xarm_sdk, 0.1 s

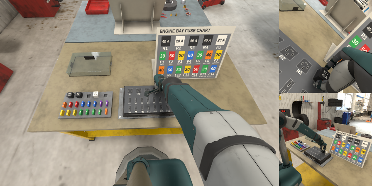R 50 551 69, 0 0 -100, 1 100 0, 13, tips 15 27 124, 16 65 125, 7 45 62. Base. Head 88 62. Camera -58 236 613, 2 47 -88, 100 -4 0
arm.set_servo_cartesian([49.6, 550.5, 68.7, 179.7, 0.1, 179.6])
arm.set_gripper_position(113)
arm.move_thumb(15.1, 27.3, 123.9)
arm.move_index(15.8, 65.4, 125.1)
arm.move_middle(6.9, 44.8, 62.4)
base.move(0.0, 0.0, 0.0)
head.move(88.0, 62.0)

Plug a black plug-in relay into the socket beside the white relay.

arm.set_servo_cartesian([49.5, 549.6, 68.5, 180.0, 0.0, 179.6])
arm.set_gripper_position(147)
arm.move_thumb(15.1, 24.3, 123.9)
arm.move_index(15.8, 69.4, 125.1)
arm.move_middle(6.9, 44.9, 62.4)
base.move(0.2, 0.0, 0.0)
